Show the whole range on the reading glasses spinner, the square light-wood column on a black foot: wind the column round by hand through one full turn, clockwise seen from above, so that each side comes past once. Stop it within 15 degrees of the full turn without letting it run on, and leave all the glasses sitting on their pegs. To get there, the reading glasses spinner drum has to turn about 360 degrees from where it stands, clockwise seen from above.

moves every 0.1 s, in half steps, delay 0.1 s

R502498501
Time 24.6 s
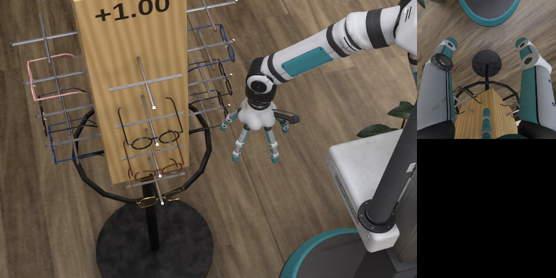C554 R539841506500600500404500472158t500410647i585472647m553573647r447573647l415472647e613711484

Ri502499499l498499499
Ri510497495l490497495
Ri519494489l481494489
Ri518494489l482494489
Ri516495489l484495489
R502498499i512496490l488496490
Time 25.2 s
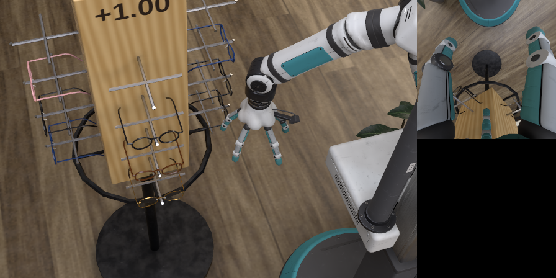C554 R539841506500600500404500472158t500410647i602467637m553573647r447573647l398467637e613711484

hold
Ri505499496l495499496
Ri502500499l498500499
R502502501
R502506501e498508499
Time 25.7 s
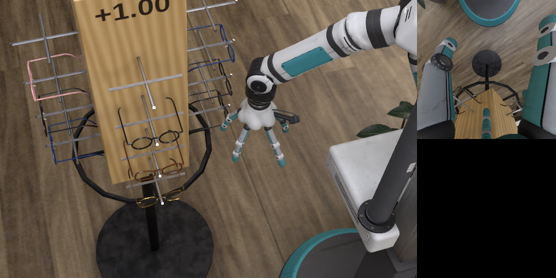C554 R539841506500600500404500472158t500410647i613464629m553573647r447573647l387464629e613711484

R502514499e500516500
R502520499e500524500
R502528501i500499500l500499500e500532500
R502534501e500538500
R502542501e498542501
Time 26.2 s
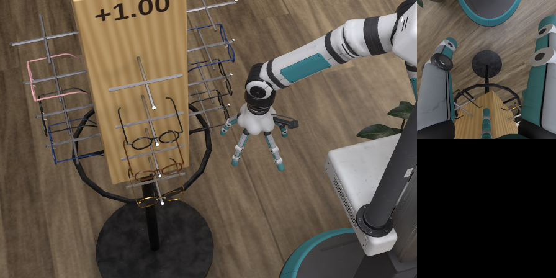C554 R539848506500600500404500472158t500410647i613463629m553573647r447573647l387463629e613716484

R502548499e493544502
R502550499e491544502
R502542501e496542501
R502538501e500540500
R502536501e500540500
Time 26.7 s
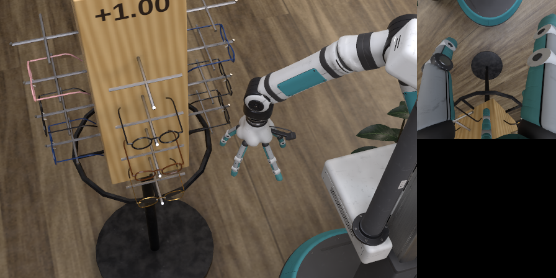C554 R539861506500600500404500472158t500410647i613463629m553573647r447573647l387463629e612728484

R502538499e498540499
R502540499e498540501
R502538501e498540499
R502536501e500540500
R502538501e498540499
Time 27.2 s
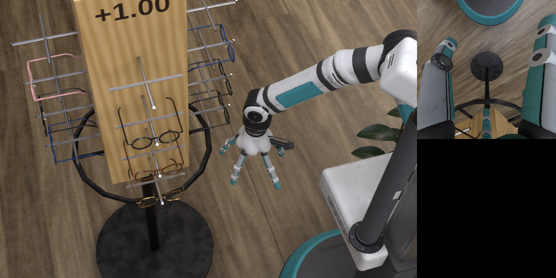C554 R539872506500600500404500472158t500410647i613463629m553573647r447573647l387463629e612739484

R502538499e498540499
R501536498e498540499
R500536500e500540500
R502540501e498542501
R502540501e498542499
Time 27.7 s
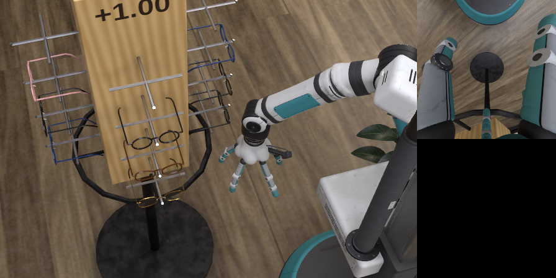C554 R539883506500600500404500472158t500410647i613463629m553573647r447573647l387463629e612750484

R502540501e498542499
R502538501e500542500
R502540499e498542499
R502538499e498540499
R502536501e500540500
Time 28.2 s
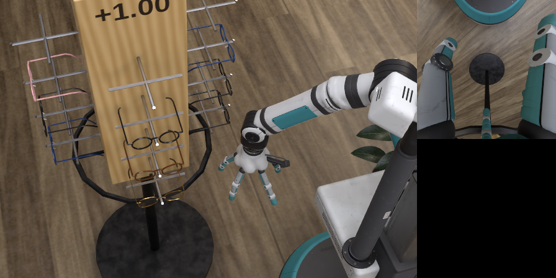C554 R539894506500600500404500472158t500410647i613463629m553573647r447573647l387463629e612762484

R502536501e500542500
R500542500e498542501
R501542498e496542501
R502538499e498540499
R502536501e500540500
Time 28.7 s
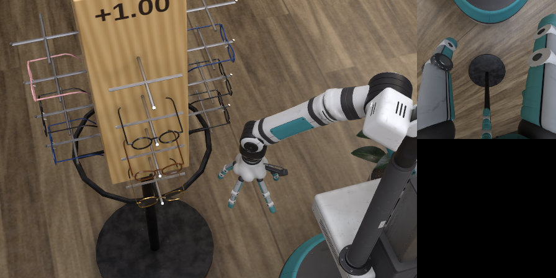C554 R539906506500600500404500472158t500410647i613463629m553573647r447573647l387463629e612773484

R502536501e500540500
R502538501e498540499
R502538501e498540499
R502538499e498540499
R501536498e500540500
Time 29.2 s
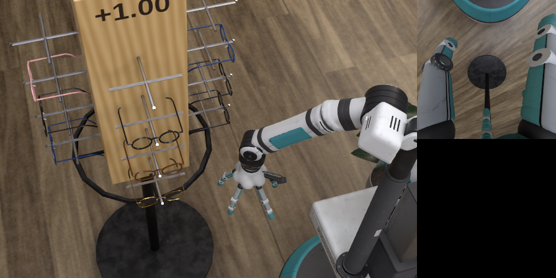C554 R539916506500600500404500472158t500410647i613463629m553573647r447573647l387463629e612784484

R500532500e502540499
R502526501e507538498
R502518501e504526499
R502510501e498514499
hold
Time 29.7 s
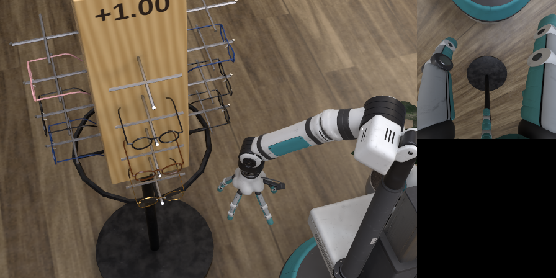C554 R539924506500600500404500472158t500410647i613463629m553573647r447573647l387463629e613794484

hold
R500500500
R496502507504502507500t500504500m498497500r502497500
R491504516509504513500t500507500m496494500r504494500
R486504527513506518500t500510500m494492500r506492500
R481504536516506525500t500511500m494492500r506492500
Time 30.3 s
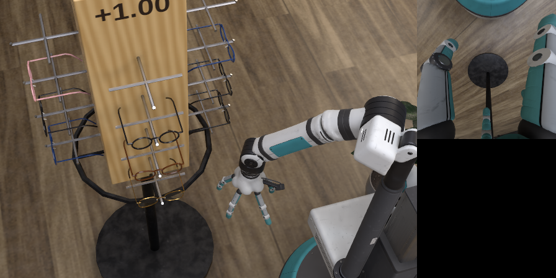C554 R538925508495600503404496473156t500414647i613463629m551570647r449570647l387463629e614794483

R478504541515506529500t500509500m494491500r506491500
R479504544514508531500t500507500m494491500r506491500
R479500546514508531500t500505500m494491500r506491500
R477498550511508532500t500505500m493491500r507491500
R479498550509506534500t500506500m493491500r507491500
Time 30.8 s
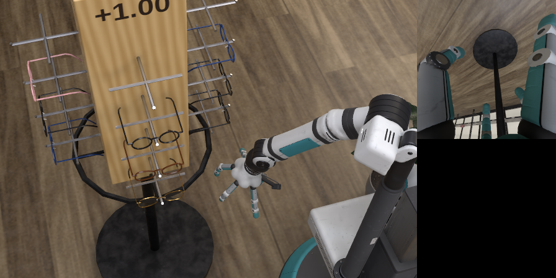C554 R531926520470594517406474478126t500427647i613463629m542556647r458557647l387463629e616793484

R481496553508506536500t500507500m493491500r507491500
R483492551507504535500t500508500m493491500r507491500
R483488551503502534500t500508500m493491500r507491500
R484484556500502535500t500508500m493491500r507491500
R485482552498502537500t500508500m493490500r507490500
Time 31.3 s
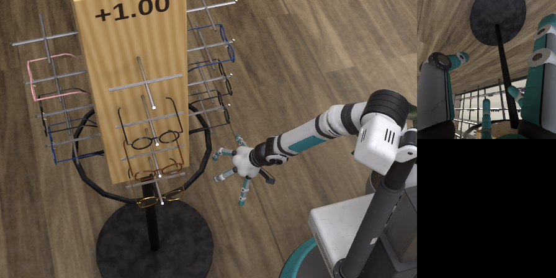C554 R524924534443579524418447480097t500438647i613463629m532544647r468544647l387463629e615794489

R488480551498500537500t500508500m493490500r507490500
R490478549496498534500t500510500m493490500r507490500
R491476545493496533500t500511500m493490500r507490500
R492472543492494535500t500511500m496495500r504495500
R494470544492494535500t500511499m497496499r503496499
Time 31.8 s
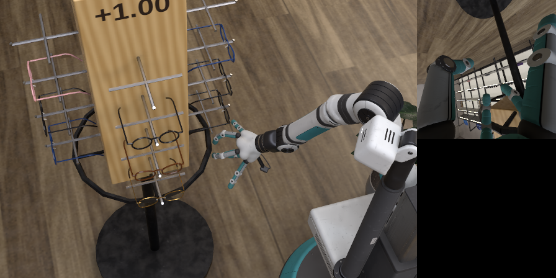C554 R520918547420557520440422482066t500451647i613463629m522530647r478530647l387463629e613797499

R496470544491494533500t500511499
R496466543489492532500t500501499
R497464541489490532500t500505498i499501501m496494498r504494498l501501501
R497460541489490532500t500501500i500501500m500499500r500499500l500501500
R493458538489490532500t500503501
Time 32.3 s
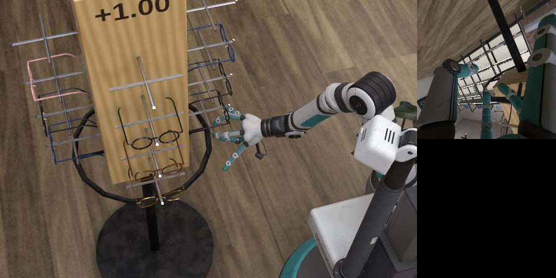C554 R517909559405531510468406488051t500462646i612463630m519525646r481525646l388463630e612803512

R488458534489488532500t500502501i501500499l499500499
R483456530489488530500t500503501m501502501r499502501
R480458526490488528500t500505498i499500501m497497499r503497499l501500501
R479462517491488524500t500511495i494502505m494492496r506492496l506502505
R481470509493492517500t500501500i500499500m499500500r501500500l500499500
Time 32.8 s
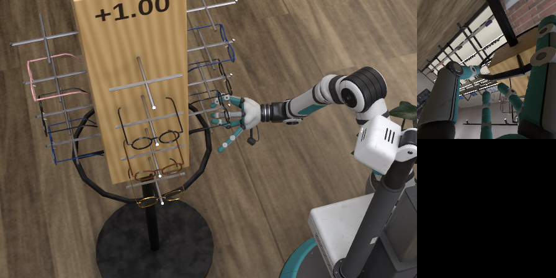C554 R513897568400504497496400497047t500467646i612464629m519525646r481525646l388464629e609811522

R484476504497494512500m502503501r498503501
R491486502498496508500l497499497
Ri501500499
hold
Rl499500499
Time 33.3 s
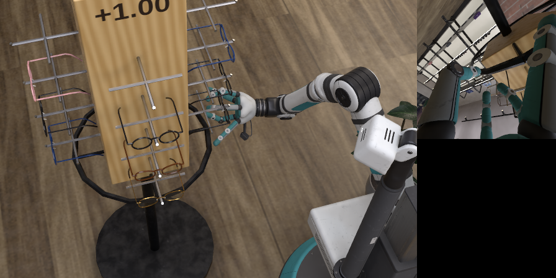C554 R509892569401494491506400501046t500468646i612463630m518525646r482525646l388464630e607814525

hold
hold
hold
R502496499
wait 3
R484494499500496500500
R465490498500492500500
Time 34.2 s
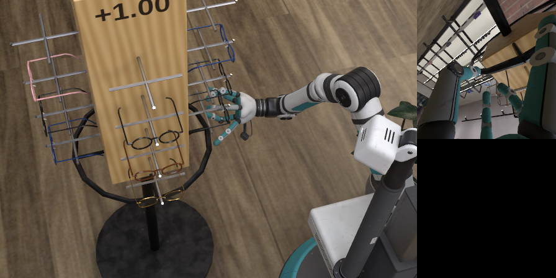C554 R509891569401494492506400501047t500468646i612463629m518525646r482525646l387464629e607814525

R456492496500490500500
R454494495500490500500t500501500m500499500r500499500
R462496495500492500500t500505500m498496500r502496500
R474498497500494500500t500508500m495494500r505494500
R488498499t500510500m494491500r506492500
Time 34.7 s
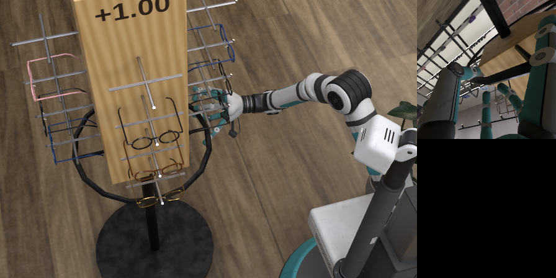C554 R498890568402494483506400501045t500470646i612463629m518525646r482525646l387464629e602818526

R494498498t500511500m493491500r507491500
Rt500511500m493490500r507490500
Rt500503500m499499500r501499500
R502498499t500505498i498501502m497496498r503496498l502501502
Rt500508495i494502505m496494496r505493495l505501504
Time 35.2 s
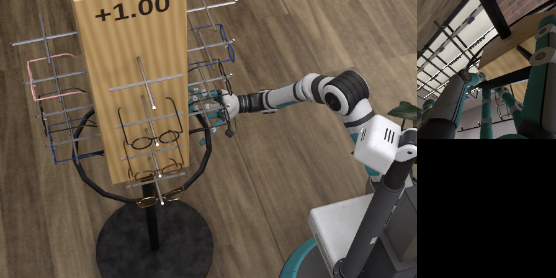C554 R496890568402494482506400502018t500484647i612463629m510513647r490514647l387464629e601819526

R503498497t500511494m494492495r506491495l506502505
R512498489502502501500i494502505l506502505
R521498477502506501500i494502505m496495497l506502505
R532498459500514500500i494502505l506502505
R541498445500518500500i494502504l506502504
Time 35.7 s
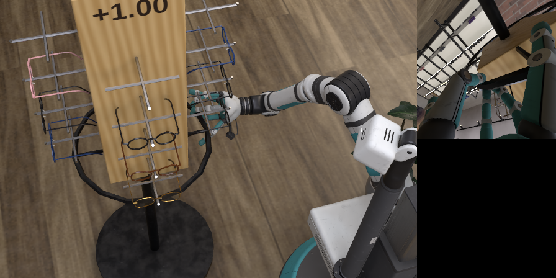C554 R497891566401494484506400501014t500485645i605466635m508511645r491514646l394466635e602817525

R544498427500520500500i494502504l506502504
R543496417500524500500i494502504l506502504
R536496404499526502500i493502504m497494496r504492496l507502504
R528498396499528502500r503492496l507502504
R517498390500528500500l507502504
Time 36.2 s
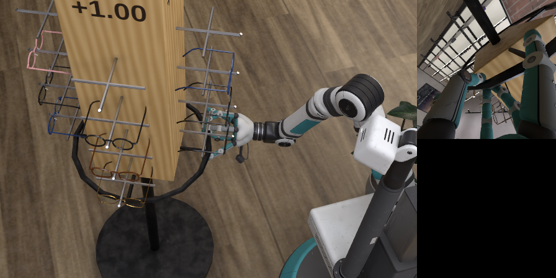C554 R507890546400494506506400500014t500485646i597469642m508512645r492513646l403468641e606805509

R506498391500528500500i496501502l506502503
R495498395500526500500
R486498398500524500500
R476498402499524502500i498501501m497492496r502493497
R466498403499526502500
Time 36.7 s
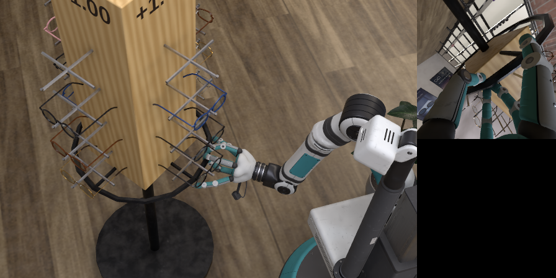C554 R507890519405494532506400498014t500484646i591470645m508512646r492513645l411471645e602799488

R453498403500526500500
R442498406500526500500m498491495r501493497
R432498412500526500500
R423498420500526500500
R418498431498526501500i499500500m500490495
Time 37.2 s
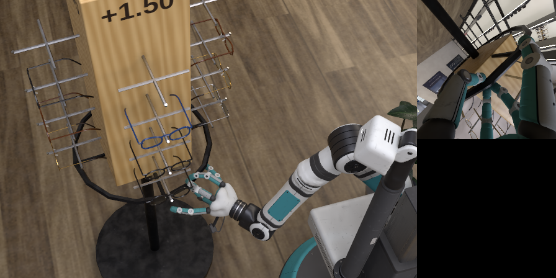C554 R493890496417494555505400496014t500484646i590471645m507513646r492513645l411471645e593804468

R415500440498524501500
R421500455500520500500
R433498466500516500500
R450498477500512500500m500489495r500493497
R467500486500506500500
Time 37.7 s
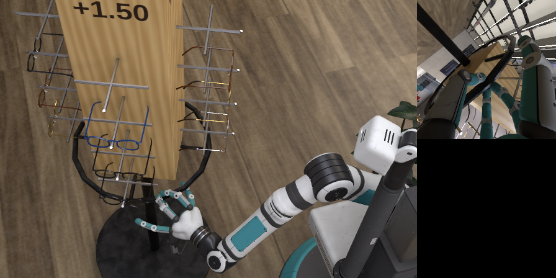C554 R472890483431494572504400495015t500484646i589471645m508513646r492513646l411471645e580817456

R482500491
R493500494498500501500
hold
R499500496500498500500t500511494m501488495r499494498
hold
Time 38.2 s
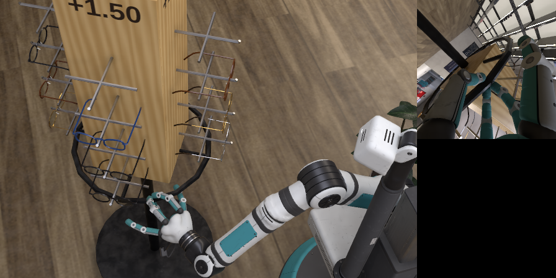C554 R468890482434494575504400495015t500484646i589471645m508513646r491513646l411471645e578821455

Rt500510494m498491495r500495498
R500500494499500502500t500505498m500495498r500498499
R500500494499502502500t500499500m500500499r501500500
R502500494500502500500m501500500r500500499
R502500494500504500500t500499500m501500500r500500499
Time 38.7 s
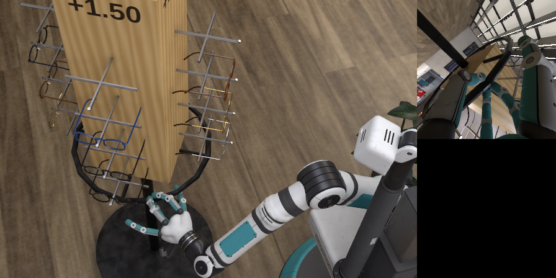C554 R468890482435494576504400495017t500484646i589471645m508514646r491514646l411471645e577821455

R507498498499502502500t500499500m501500500r499500499
R518496503499496502500t500498500m502501500
R536494512500490500500t500494500i504499498m504505500r496503500l496499498
R552496521500486500500t500491500i514496492m506507500r493507500l487496493
R568496532500482500500t500489500i516495491m508509500r492510500l487496492
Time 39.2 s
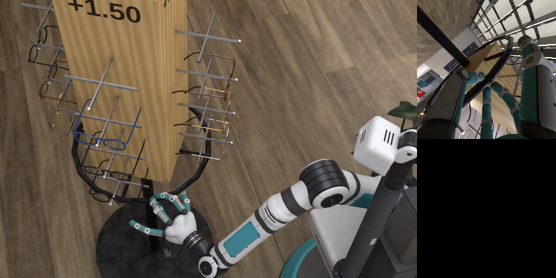C554 R472890482433494574504400495022t500481646i589471645m510516646r489515646l411471645e580818455

R580498542500478500500t500491500i515495490m507508501r494508501l487496492
R583498557500474500500t500494500i512496491l488496491
R582498569500472500500i508497493l489496492
R577498578500472500500i506498495
R571498587499470502500l496499496
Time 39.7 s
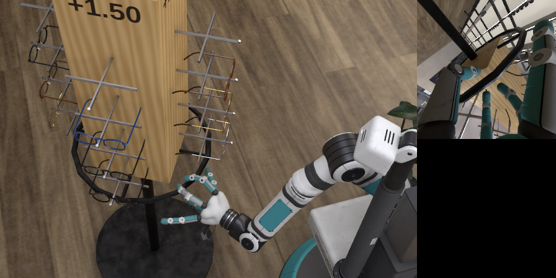C554 R493890495418494557505400496046t500468646i609464632m518525647r482525647l392465633e593805466

R557498591499472502500
R547500590500472500500l499500499
R534500591500472500500
R525498593500474500500
R517498594502474501500
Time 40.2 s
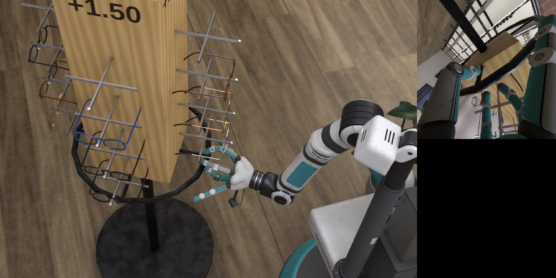C554 R507890519406494533506400498047t500468646i612463629m518526647r482525647l387464629e602799487

R507498600502472501500
R495498605500470500500
R484498606500468500500
R475498603500468500500
R464500596500470500500
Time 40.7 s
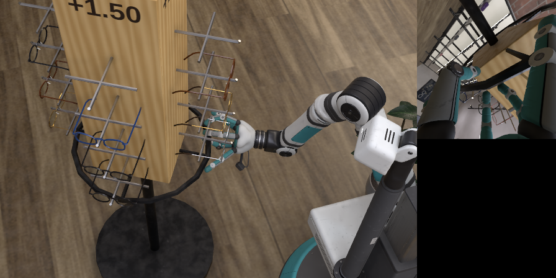C554 R507890546400493506507400500047t500468646i612463630m518526647r482525647l387464629e605805509

R460500582500474500500
R463498562502480501500
R471498542502484501500t500502500m498497500r502498500
R483498524500490500500t500506500m496495500r504495500
R491498510t500509500m494492500r506492500
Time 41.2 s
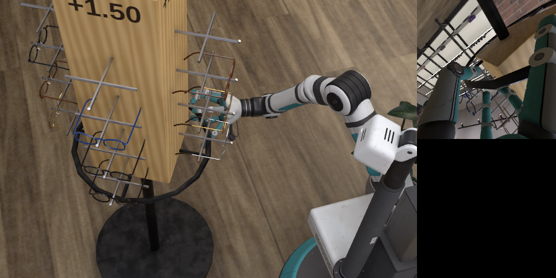C554 R497891566402493483507400501047t500468646i612463630m518525647r482525647l387464629e601818525

R498498501t500511500m494491500r507491500
Rt500511500m493490500r507490500
Rt500511500r506491499
Rt500505500m496495499r501499499
Rt500505500m497496499
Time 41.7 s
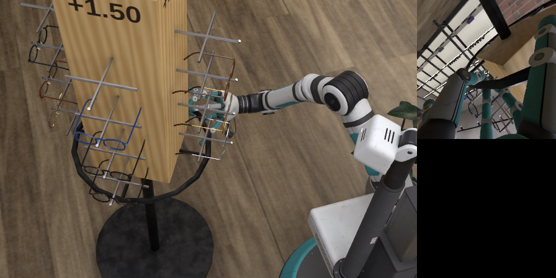C554 R495891568402493482507400501019t500483647i612463630m510514647r489515648l387464629e601819526

R504498495t500503498i499500501m498496498r504494497l501500501
R512498487500504500500t500507496i496501503m496494496r506490496l505502505
R522496475500508500500t500506495i494502505r507490495l506502505
R533498457500514500500t500507495i494502505m497494496l506502505
R542498441500518500500t500508495i494502505m496494496r505491495l506502505
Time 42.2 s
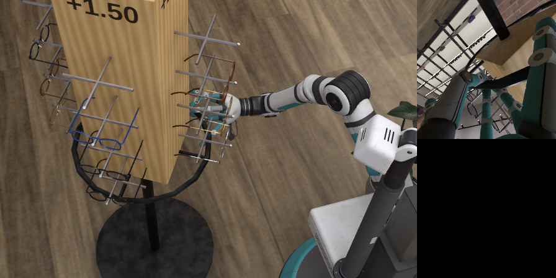C554 R497891565401493485506400501014t500485646i609464633m508512647r491514647l391465632e602817524

R544498425500522500500t500509495i494502505m496493496r504490495l506502505
R541498414500526500500i494502505l506502505
R534498404500528500500i494502504l506502504
R526500395500528500500t500510494i494502504
R516500392500528500500i497501502r502491496l502500501
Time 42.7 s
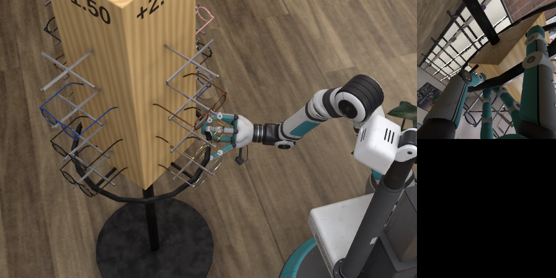C554 R507890545400494507506400500013t500485646i601467639m507511646r492513646l399467639e605804508

R506500391500528500500i496501502m497492495l503501502
R494500396500526500500i497501502l505501503
R485500400500524500500m497491495l504501502
R474500401500526500500i497501501r501491496
R464500402500526500500i499501500m498490495l502501501
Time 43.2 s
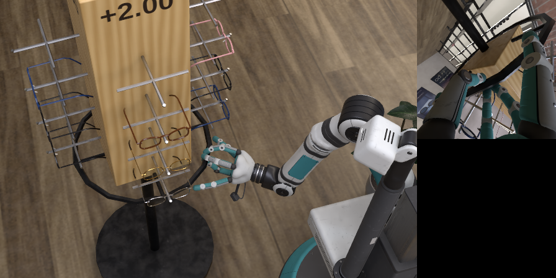C554 R506890518406494533506400498014t500485646i595469643m507512647r492513646l405469643e601800487

R452500405500526500500i499501500l503501501
R443500409500526500500i497501501
R431500414500526500500
R423500422498526499500i496501502m499489494l503501501
R418500431498526499500
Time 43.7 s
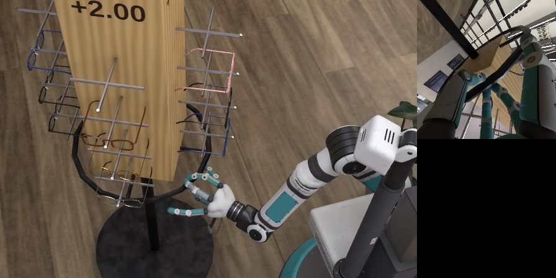C554 R492890496417493556505400496014t500485646i591470644m507513647r492512646l409470644e592805467

R418500443500524500500
R427500458500520500500m500488494r501492497
R438500470500516500500
R454500479498510501500
R471500485498504501500
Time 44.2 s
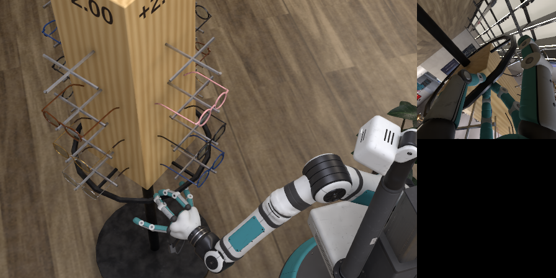C554 R471890484432493573504400495014t500485646i589471645m507513647r491512647l411471645e579818456

R486500490500502500500t500511494m500486494
R496500493
hold
hold
Rt500506497m499493497r501496498
R500500492500502500500t500501500m500499500r500499500
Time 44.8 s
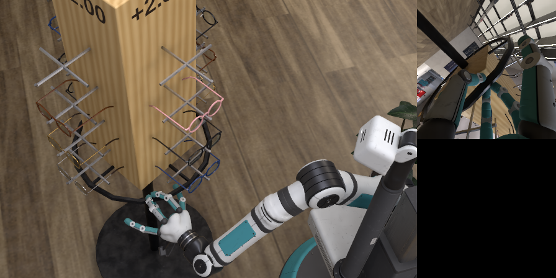C554 R467890483435494575504400495014t500485646i589471645m508513647r491512647l411471645e577821455

R503500490500504500500t500499500m501500500r500501500
Rm501500500r500501500
R511496497t500499499m501500499r500500499
R522494504499496502500m501501499
R540494514499490502500t500495500i502499499m503504500r497502499l498500499
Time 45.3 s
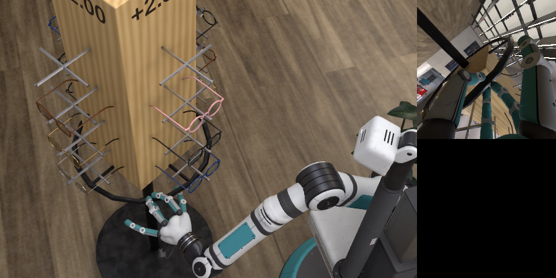C554 R468891482436494577504400495019t500483646i589471645m508515647r490515648l411471645e577822454

R558496523500484500500t500491500i512496493m506506500r494506499l489496494
R574498534500478500500t500487500i513496492m507508500r493509499l487496492
R583498545500476500500t500488500i513496492m508509500r493510500l483495490
R585498560500474500500t500494500i512496491l486496490
R582498571500472500500i510497493m504504500l489497492
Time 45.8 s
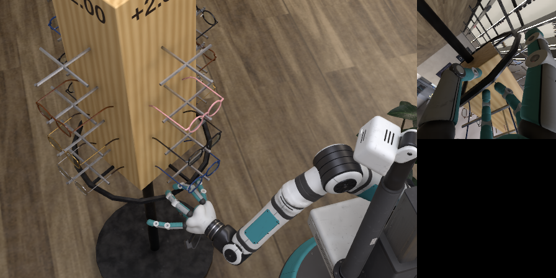C554 R485890489424494565505400496040t500470646i601467638m515522646r484522646l399467638e588809461

R576500582500472500500i508497493l495498495
R568500588500472500500i505498496
R555498591500472500500l497499497
R545498590499472502500i503499497l496499496
R532498590499472502500i502500498l496499496
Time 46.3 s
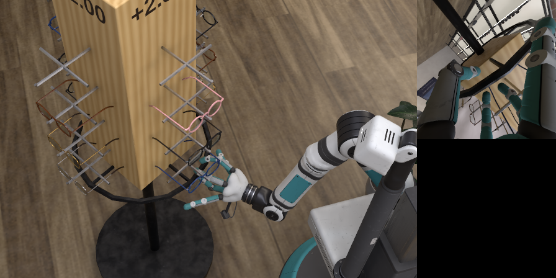C554 R503890510409494542505400498048t500468646i611464631m519526647r481526647l391465632e600800480

R524498592502472501500
R514498596502472501500i502500498
R504498603500472500500i503499497
R492500606500470500500
R482498607500468500500
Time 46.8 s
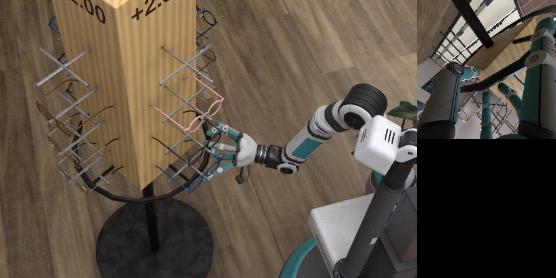C554 R508890536402493517507400499048t500468646i610464631m519526647r481526647l390465632e605802501

R471498602500470500500
R463498593502472499500
R461500576502474499500
R467500557500480500500
R475500537500488500500t500503500i501499499m498497500r502497500l497499497
